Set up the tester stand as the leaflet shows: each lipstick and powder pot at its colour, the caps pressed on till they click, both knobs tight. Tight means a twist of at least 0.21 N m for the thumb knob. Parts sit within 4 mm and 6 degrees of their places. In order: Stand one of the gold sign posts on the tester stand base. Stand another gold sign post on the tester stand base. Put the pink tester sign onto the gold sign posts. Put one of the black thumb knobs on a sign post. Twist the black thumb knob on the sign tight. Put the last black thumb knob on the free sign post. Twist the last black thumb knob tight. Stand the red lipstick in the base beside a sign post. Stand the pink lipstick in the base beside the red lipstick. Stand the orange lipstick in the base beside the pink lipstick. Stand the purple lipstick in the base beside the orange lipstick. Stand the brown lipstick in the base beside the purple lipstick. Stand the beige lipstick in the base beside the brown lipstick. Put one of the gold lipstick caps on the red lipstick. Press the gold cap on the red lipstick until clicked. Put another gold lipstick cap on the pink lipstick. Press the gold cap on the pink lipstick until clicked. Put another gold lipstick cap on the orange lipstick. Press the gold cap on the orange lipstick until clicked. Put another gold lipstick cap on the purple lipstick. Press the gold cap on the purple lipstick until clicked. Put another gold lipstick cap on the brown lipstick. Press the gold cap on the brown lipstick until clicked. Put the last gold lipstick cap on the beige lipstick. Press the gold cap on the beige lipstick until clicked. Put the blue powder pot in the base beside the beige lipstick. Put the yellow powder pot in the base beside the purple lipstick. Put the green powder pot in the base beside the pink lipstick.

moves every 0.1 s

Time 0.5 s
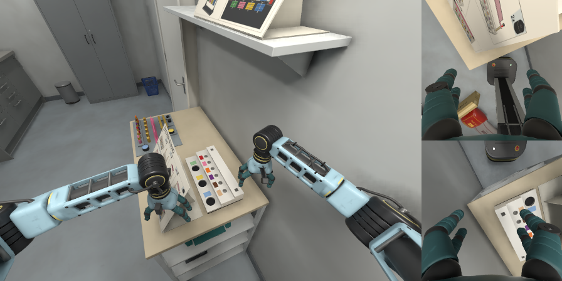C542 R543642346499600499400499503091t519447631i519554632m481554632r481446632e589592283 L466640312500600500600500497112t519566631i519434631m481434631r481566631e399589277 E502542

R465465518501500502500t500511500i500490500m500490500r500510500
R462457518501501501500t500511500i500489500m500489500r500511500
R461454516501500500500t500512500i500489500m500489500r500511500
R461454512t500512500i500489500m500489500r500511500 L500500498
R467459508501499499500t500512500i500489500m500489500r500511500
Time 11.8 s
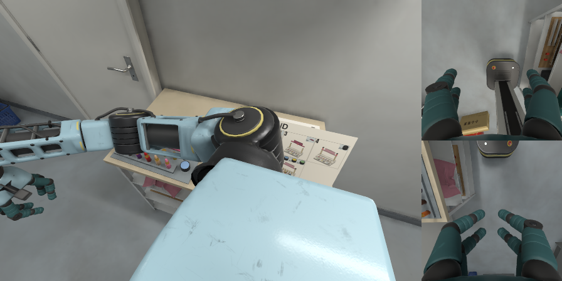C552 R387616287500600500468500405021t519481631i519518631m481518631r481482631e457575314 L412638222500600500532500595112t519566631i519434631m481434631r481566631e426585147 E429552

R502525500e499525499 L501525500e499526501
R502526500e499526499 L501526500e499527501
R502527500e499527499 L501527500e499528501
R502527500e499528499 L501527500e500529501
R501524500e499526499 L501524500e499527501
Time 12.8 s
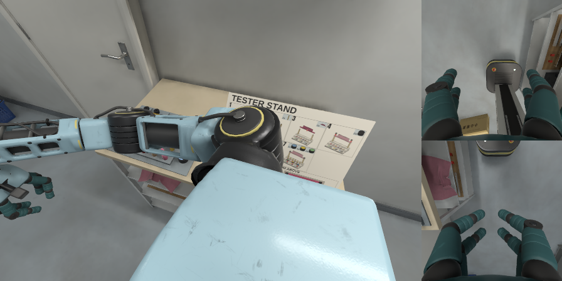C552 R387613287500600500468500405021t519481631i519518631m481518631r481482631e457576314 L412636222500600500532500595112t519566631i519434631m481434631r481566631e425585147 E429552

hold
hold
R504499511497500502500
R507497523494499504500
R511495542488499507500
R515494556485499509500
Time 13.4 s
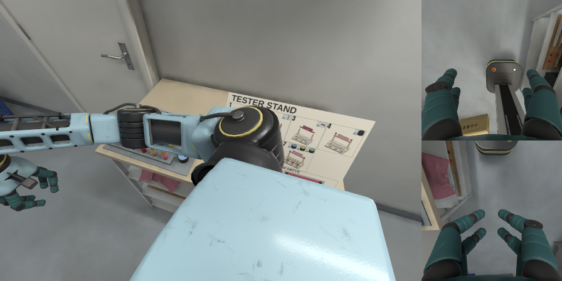C552 R389613293497600494468493405021t519481631i519518631m481518631r481482631e461578321 L412636222501600500532500595112t519566631i519434631m481434631r481566631e426585147 E429552

R520495566483501509500
R524497569484502508500
R527500569485504506500
R529503568487505504500
R531505568488506501500
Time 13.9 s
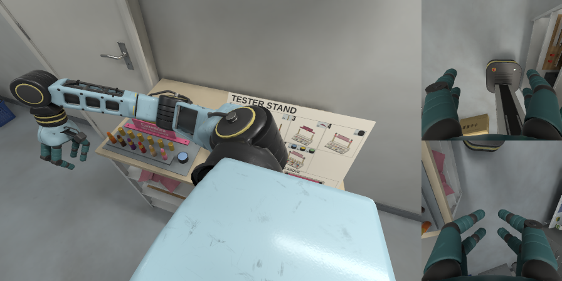C552 R397612320485595472467469411021t519481631i519518631m481518631r481482631e479582337 L412636222500600500532500595112t519566631i519434631m481434631r481566631e425585146 E429552

R532507567490506500500
R533508566492505500500
R534509565
R534510564
R535512563501499500500
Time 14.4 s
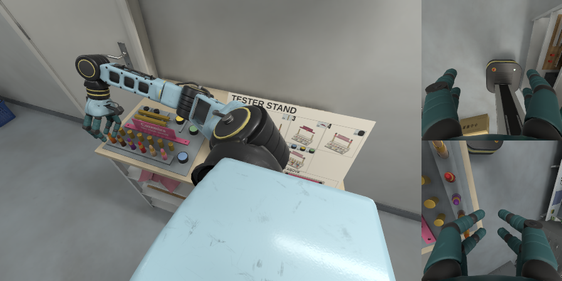C552 R410615347483591463462459417021t519481631i519518631m481518631r481482631e492581345 L412636221500600500532500595112t519566631i519434631m481434631r481566631e425585146 E429552

R535513562504497500500
R535514561506496501500
R536515560508495500500
R537516559510495499500
R540517558511496497500
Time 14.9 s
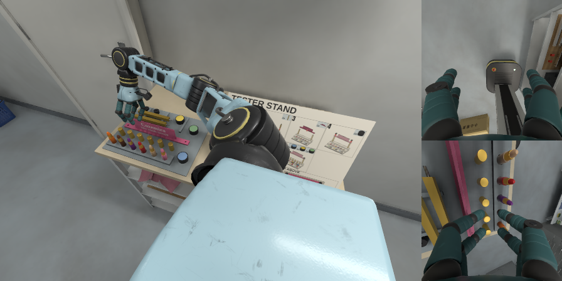C552 R424622373484593468467465412021t519481631i519518631m481518631r481482631e498578349 L412636221500600500532500595112t519566631i519434631m481434631r481566631e425585146 E429552

R541518556511497496500
R542518553511498494500
R540518549511499493500
R534515539509499493500
R526512529508500494500
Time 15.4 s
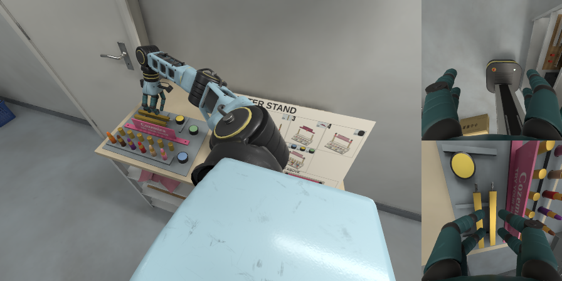C552 R441629395491598481468479408021t519481631i519518631m481518631r481482631e499575351 L412636221500600500532500595112t519566631i519434631m481434631r481566631e425585146 E429552

R516507517
R508504508
hold
hold
R501499498
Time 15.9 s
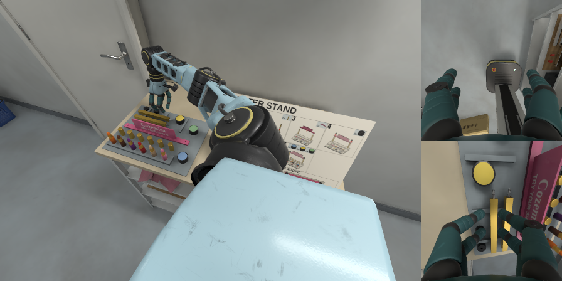C552 R445632400494599485467484407021t519481631i519518631m481518631r481482631e499574351 L412636221500600500532500595112t519566631i519434631m481434631r481566631e425585146 E429552

hold
hold
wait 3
R501498497
hold
hold
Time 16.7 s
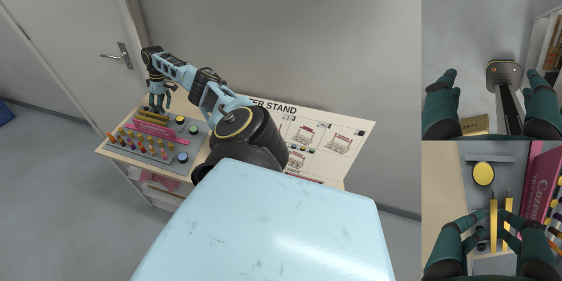C552 R445632400494599485467484407021t519481631i519518631m481518631r481482631e500574351 L412636221500600500532500595112t519566631i519434631m481434631r481566631e425585146 E429552

R501498498
hold
hold
R501511495
R500523492
R500529491
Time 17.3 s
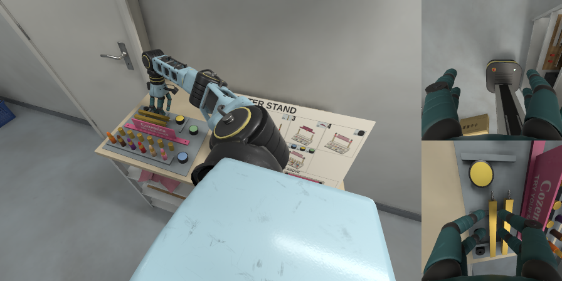C552 R445636399494599485467484407021t519481631i519518631m481518631r481482631e500575351 L412636221500600500532500595112t519566631i519434631m481434631r481566631e425585146 E429552

R500527493
R500521495501500500500
R500515496
R500509497
hold
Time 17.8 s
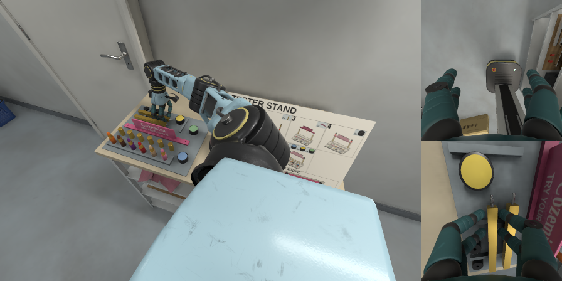C552 R444644397495599486467485407021t519481631i519518631m481518631r481482631e499579349 L412636221500600500532500595112t519566631i519434631m481434631r481566631e425585146 E429552

R501501498
hold
hold
hold
Rt500505500i500495500m500495500r500505500
hold
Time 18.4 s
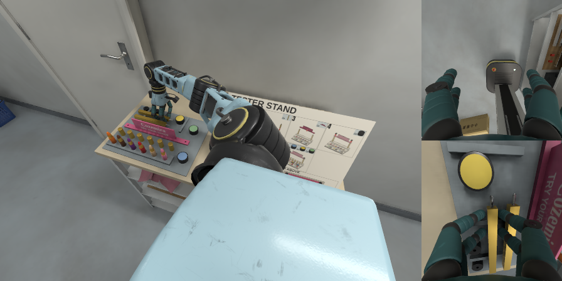C552 R444644397495599486467485407017t519483631i519517631m481517631r481483631e499579349 L412636221500600500532500595112t519566631i519434631m481434631r481566631e425585146 E429552

Rt500505500i500495500m500495500r500505500
Ri500494500r500505500
Rt500511495i500482492m500482492r500517492
Rt500523488i500466479m500466479r500533480
Rt500529482i500459468m500458468r500541469
Rt500527483i500460470m500460470r500540470
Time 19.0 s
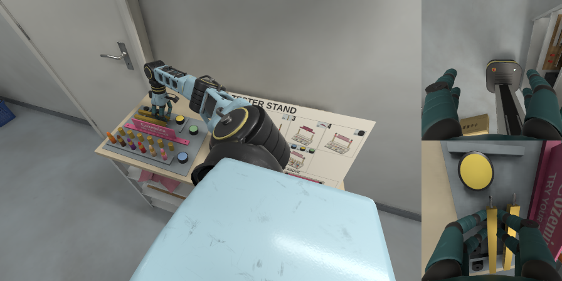C552 R444644397495599486467485407009t519487630i519512631m481513631r481487631e499579349 L412636221500600500532500595112t519566631i519434631m481434631r481566631e425585146 E429552

Rt500528483i500460469m500460469r500540469
Rt500528483i500459467m500459468r500541468
Rt500528482m500458467r500541467
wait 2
R501490498
R501480499e503491504
R502464501500499499500
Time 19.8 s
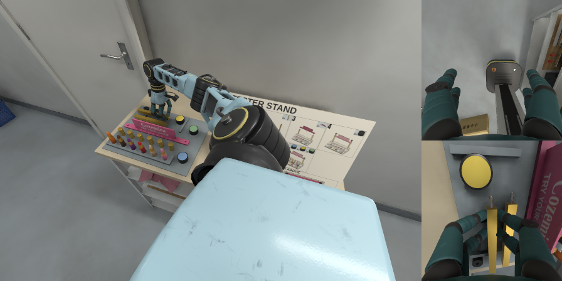C552 R444641397495599486467485407009t519487630i519512631m481513631r481487630e500578350 L412636221500600500532500595112t519566631i519434631m481434631r481566631e425586146 E429552

R504451504500498498500
R505441507500496498500
R507435510501495497500
R509433511500495497500
R511433512500495497500
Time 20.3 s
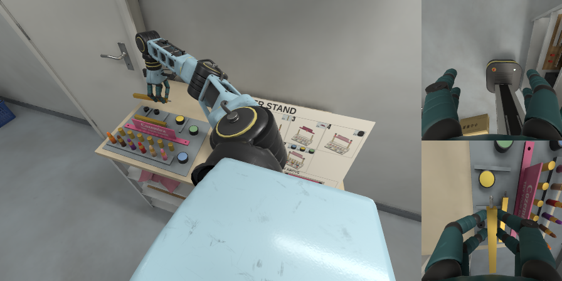C552 R447617401499599486472486405009t519487630i519512631m481513631r481487630e500569352 L412637221500600500532500595112t519566631i519434631m481434631r481566631e425586146 E429552

R516438512
R522446511
R528460508499500501500
R533473505498502502500
R535487497498504503500
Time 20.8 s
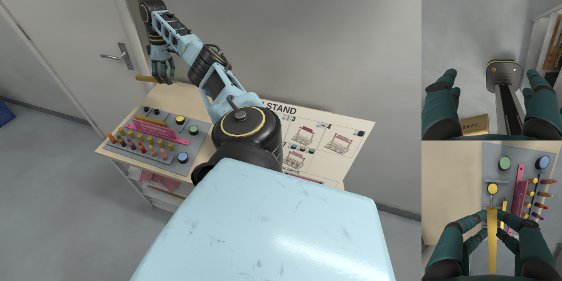C552 R456599406499599485473485405009t519487630i519512631m481513631r481488630e501561354 L412637221500600500532500595112t519566631i519434631m481434631r481566631e425586146 E429552

R535496489498506501500t500528483i500458466
R533504475500507499500
R531511464500507497500
R529520457501505497500
R529529456e561449492
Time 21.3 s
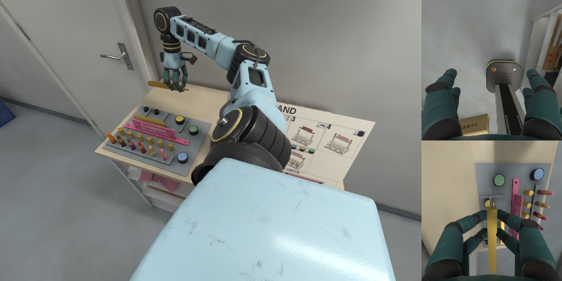C552 R469603395500599487465487407009t519488630i519512631m481513631r481488630e526560355 L412637221500600500532500595112t519566631i519434631m481434631r481566631e425586146 E429552

R529539461499500501500e546443488
R530544469498499504500
R527542479498499505500
R522533487499499505500
R514520492
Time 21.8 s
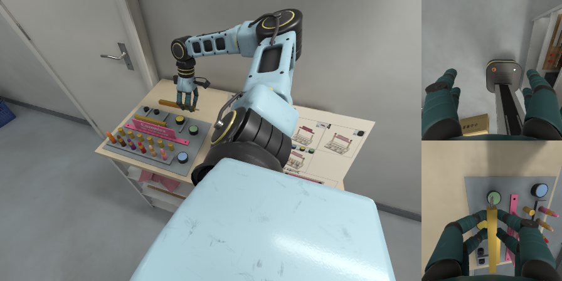C552 R479619385496599486467485407009t519488629i519512631m481513631r481488630e540541351 L411636222500600500532500595112t519566631i519434631m481434631r481566631e425586146 E429552

R508509496
R503502498
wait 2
Rt500527484i500458465
hold
B498499499
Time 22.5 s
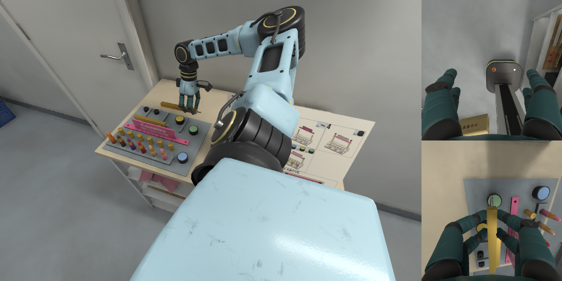C552 R480621385495599486467485407009t519488630i519512631m481513631r481488630e541540350 L411636221500600500532500595112t519566631i519434631m481434631r481566631e425586146 E429552

B490497495
R501498499500500501500 L501499499 B478495490
B466492484
R506497498 B456490479
B447487474
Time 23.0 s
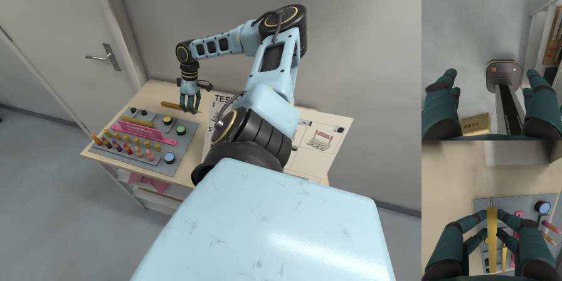C552 R481621385495599485467485407009t519487630i519512631m481513631r481488630e543539350 L413636221501600500532500595112t519566631i519434631m481434631r481566631e426585146 E429552

B440486471
B435485469
B433485468
B433485468
L500500498 B435486469
